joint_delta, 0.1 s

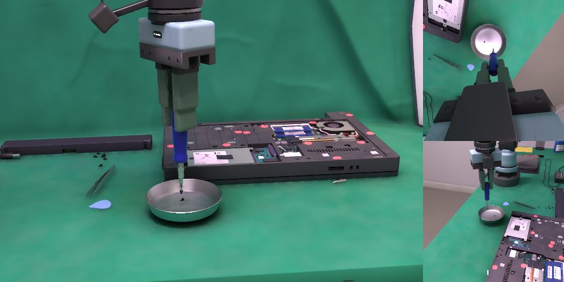R joints -2 6 114 0 90 -31, 355 10 142, 0 0 -100, 54 -84 0, 19. Camera 350 -612 337, 7 94 -34, 100 -8 -2

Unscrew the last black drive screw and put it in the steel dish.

R501498500502498504491
